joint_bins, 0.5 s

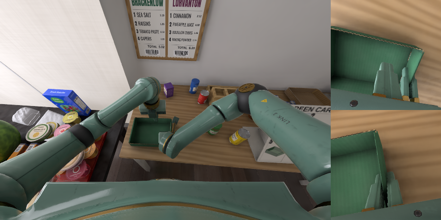R joints 78 7 -125 112 60 -103 158, 372 -31 26, 57 -4 -82, -2 -100 4, 7. L joints 47 14 -54 101 100 -140 116, 416 47 107, 0 -7 -100, -2 -100 7, 0. Torso joints 382. Base. Head 0 54. Camera 124 0 589, 58 0 -81, 0 -100 0

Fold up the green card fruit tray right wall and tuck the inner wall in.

128 128 128 128 128 128 128 19 132 91 127 77 107 149 103 0 128 128 128 128 128 128
